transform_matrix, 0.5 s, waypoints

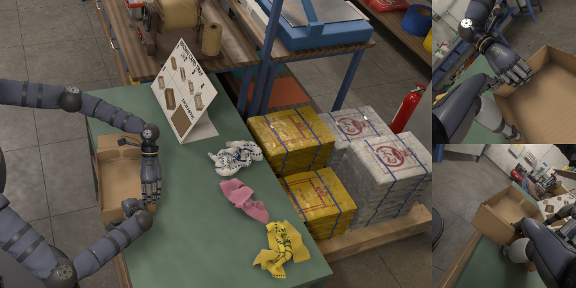R 499 -164 858, -1 20 -98, 0 98 20, 4, tips 16 49 121, 20 69 125, 5 68 123, -12 66 120, -27 70 109. L 586 -99 920, 0 -2 -100, 25 97 -2, 96, tips 15 12 123, 21 -106 124, 5 -107 125, -12 -107 122, -28 -105 102. Base. Camera 314 -1115 2270, 33 62 -72, 93 -36 11
right matrix: -1.000 -0.003 -0.010 0.499 -0.005 0.980 0.201 -0.164 0.009 0.201 -0.980 0.858; gripper: 0.004; thumb: 0.016 0.049 0.121; index: 0.020 0.069 0.125; middle: 0.005 0.068 0.123; ring: -0.012 0.066 0.120; little: -0.027 0.070 0.109
left matrix: -0.967 0.255 0.001 0.586 0.255 0.967 -0.022 -0.099 -0.007 -0.021 -1.000 0.920; gripper: 0.096; thumb: 0.015 0.012 0.123; index: 0.021 -0.106 0.124; middle: 0.005 -0.107 0.125; ring: -0.012 -0.107 0.122; little: -0.028 -0.105 0.102
base: 0.000 0.000 0.000

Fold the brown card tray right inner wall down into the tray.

right matrix: -1.000 -0.004 -0.012 0.500 -0.006 0.979 0.206 -0.165 0.011 0.206 -0.979 0.857; gripper: 0.000; thumb: 0.014 0.058 0.117; index: 0.020 0.057 0.121; middle: 0.005 0.065 0.121; ring: -0.012 0.065 0.120
left matrix: -0.969 0.247 0.004 0.588 0.247 0.969 0.032 -0.094 0.004 0.032 -0.999 0.904; gripper: 0.088; thumb: 0.015 0.012 0.124; middle: 0.003 -0.094 0.128; little: -0.029 -0.105 0.102
base: 0.000 0.000 0.001
